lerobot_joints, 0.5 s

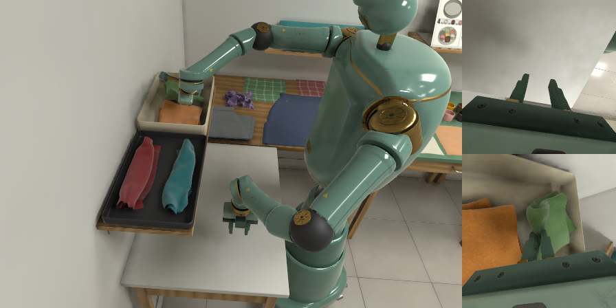R joints 97 1 -118 52 -144 112 9, 615 -177 366, 28 -64 -72, 0 -75 67, 10. L joints 62 47 -99 101 83 -77 -6, 371 233 115, 0 0 -100, -100 1 0, 41. Torso joints 498. Base. Camera 416 849 1028, 0 -74 -68, -100 -5 5
{"right_j1.pos": 97.2, "right_j2.pos": 1.2, "right_j3.pos": -118.4, "right_j4.pos": 51.7, "right_j5.pos": -143.8, "right_j6.pos": 111.5, "right_j7.pos": 9.0, "right_grip.pos": 9, "left_j1.pos": 61.5, "left_j2.pos": 46.8, "left_j3.pos": -99.0, "left_j4.pos": 101.4, "left_j5.pos": 83.0, "left_j6.pos": -76.7, "left_j7.pos": -6.1, "left_grip.pos": 37, "t1.pos": 497.6, "forward.pos": 0.0, "left.pos": 0.0, "turn_left.pos": 0.0}

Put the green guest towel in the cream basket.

{"right_j1.pos": 96.9, "right_j2.pos": 1.0, "right_j3.pos": -117.9, "right_j4.pos": 51.2, "right_j5.pos": -143.6, "right_j6.pos": 111.2, "right_j7.pos": 9.3, "right_grip.pos": 6, "left_j1.pos": 61.5, "left_j2.pos": 46.8, "left_j3.pos": -99.0, "left_j4.pos": 101.4, "left_j5.pos": 83.0, "left_j6.pos": -76.7, "left_j7.pos": -6.1, "left_grip.pos": 37, "t1.pos": 497.6, "forward.pos": 0.2, "left.pos": 0.0, "turn_left.pos": 0.0}
